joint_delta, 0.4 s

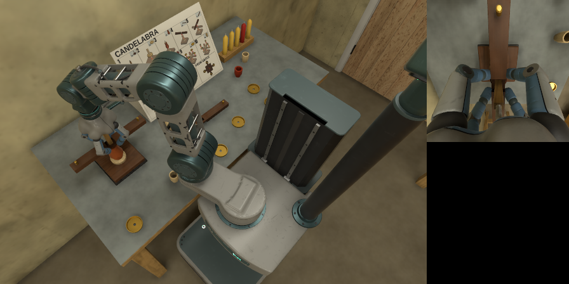R joints 76 -11 1 120 0 59 -111, 225 -438 141, 0 0 -100, 70 71 0, 41, tips 0 -29 156, 31 0 156, 0 31 156, -29 0 156. Torso joints 595. Base. Camera 330 137 938, -37 -36 -86, -71 71 1

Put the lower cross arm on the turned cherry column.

R500500501504500493500510t500494500i506500500m500506500r494500500 B500500500
